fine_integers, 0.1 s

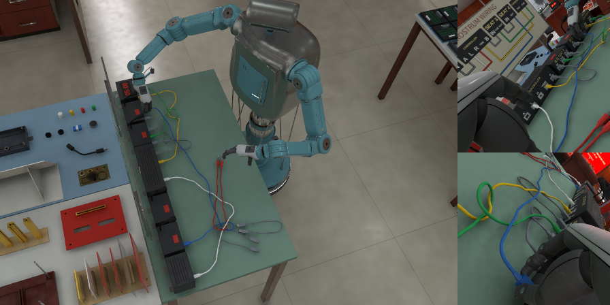R 526 -330 39, 10 0 -100, 27 96 3, 10, tips 17 33 124, 23 58 126, 3 57 125. L 421 255 183, 19 -23 -96, -61 73 -29, 96, tips 15 12 123, 21 -106 124, 4 -106 125. Base. Camera 1146 961 1795, -37 -39 -84, -77 63 4
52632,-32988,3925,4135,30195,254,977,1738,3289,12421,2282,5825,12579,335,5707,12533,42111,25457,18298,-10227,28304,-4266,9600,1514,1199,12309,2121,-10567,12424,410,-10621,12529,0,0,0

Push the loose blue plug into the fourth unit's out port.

52807,-33096,3924,4147,30172,229,0,1738,5789,11421,2041,4150,11858,435,4907,12133,42136,25454,18272,-10228,28308,-4264,9600,1513,1198,12310,2122,-10566,12424,410,-10620,12530,7,-2,1
